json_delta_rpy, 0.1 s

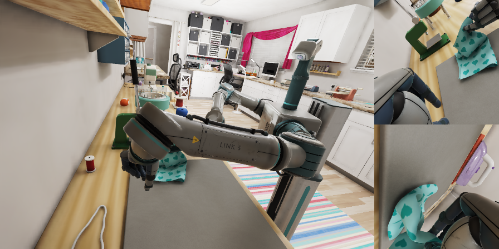R 508 276 91, 90 36 -26, -42 88 -23, 0, tips 16 31 120, 22 44 117, 4 41 120, -8 28 64, -17 31 57. L 539 522 123, -1 0 -100, -61 79 0, 5, tips 15 -30 122, 15 -65 123, 6 -36 87, -8 -32 78, -18 -32 71. Camera 402 848 431, 13 -92 -37, -98 -19 11

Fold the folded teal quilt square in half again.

{}
